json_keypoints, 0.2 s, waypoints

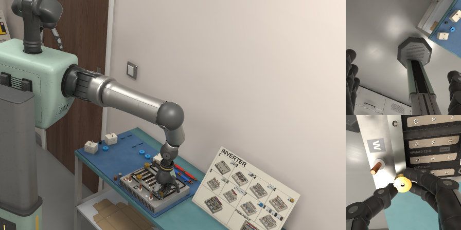R 197 -549 87, -1 0 -100, 89 -46 -1, 14, tips 0 -16 144, 23 9 146, 0 15 146, -23 81 144. L 438 209 547, 0 0 -100, 0 -100 0, 126, tips 0 76 145, 23 -74 147, 0 -74 147, -23 -74 147. Base. Camera -1084 -878 1239, 84 22 -49, 33 -93 14
{"right": {"points": [198.2, -548.3, 207.1, 182.0, -540.9, 87.3, 211.7, -556.3, 87.0], "thumb": [0.0, -16.5, 144.0], "index": [23.0, 9.4, 146.1], "middle": [0.0, 14.7, 145.8], "ring": [-23.0, 80.5, 143.9]}, "left": {"points": [437.9, 208.9, 667.0, 437.7, 135.9, 546.9, 437.6, 282.0, 547.0], "thumb": [0.0, 75.7, 144.9], "index": [23.0, -74.1, 146.5], "middle": [0.0, -74.1, 146.5], "ring": [-23.0, -74.1, 146.5]}, "base": [0.0, 0.0, 0.000]}

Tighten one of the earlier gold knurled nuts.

{"right": {"points": [197.9, -548.3, 207.7, 187.3, -543.6, 87.9, 205.3, -553.3, 87.6], "thumb": [0.0, 5.0, 133.5], "index": [23.0, -7.7, 137.6], "middle": [0.0, -3.3, 138.3], "ring": [-23.0, 78.1, 144.7]}, "left": {"points": [437.8, 208.7, 667.0, 437.6, 135.7, 546.9, 437.5, 281.8, 547.0]}, "base": [0.1, 0.2, 0.000]}
